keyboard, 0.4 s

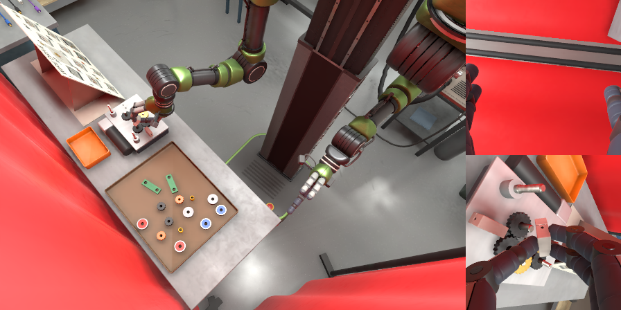R -270 889 558, -72 69 1, -69 -72 4, 7, tips 0 -12 144, 12 12 146, -12 12 146. L 240 786 235, -66 -7 -74, -5 100 -5, 126, tips 0 75 145, 12 -74 147, -12 -74 147. Base. Camera 1857, 6 90 43, 100 -7 0

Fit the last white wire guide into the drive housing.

R> a26 r2 w29 k23 e32 l15 x7
